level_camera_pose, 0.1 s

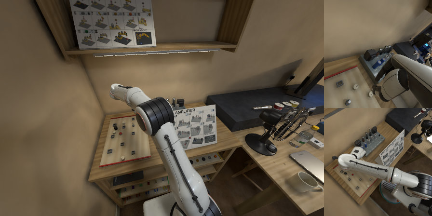R -175 574 681, 0 100 1, 77 -1 63, 4, tips 22 47 175, 23 83 177, 9 62 104, -14 57 92, -30 56 84. Base. Camera 1545, 0 61 79, 100 0 0
R456644420500600501577499563004t500500500i500500500m500500500r500500500l500500500 B500500500

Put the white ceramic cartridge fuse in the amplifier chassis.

R446649419500600501577500564004t500501500m500500499r499500500l501500500
